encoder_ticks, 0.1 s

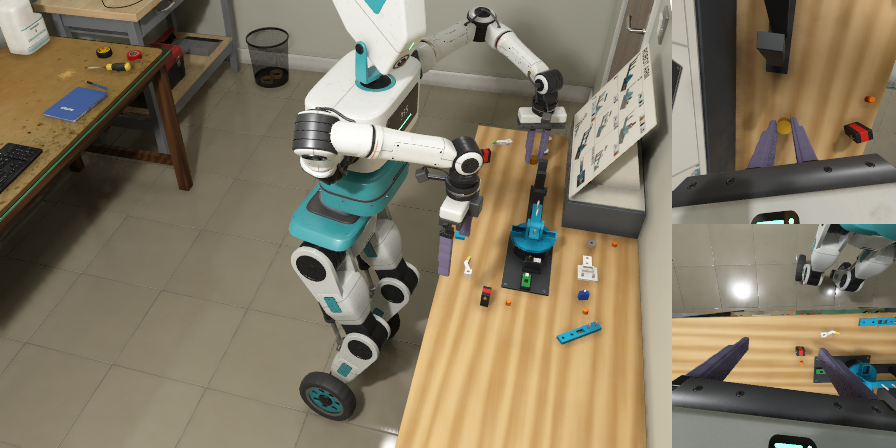R joints -19 139 25 113 -47 72 -145, 391 -283 1063, 0 0 -100, 0 100 0, 128. L joints 105 69 -114 106 -87 79 -29, 429 367 891, 0 0 -100, -91 -42 0, 25. Torso joints 355. Base. Camera 672 -1340 2110, -36 65 -67, 89 45 -4
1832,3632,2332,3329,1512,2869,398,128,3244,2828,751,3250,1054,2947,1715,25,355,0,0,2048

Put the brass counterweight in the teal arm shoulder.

1832,3632,2332,3329,1512,2869,398,128,3255,2830,760,3251,1063,2966,1713,0,355,0,0,2048
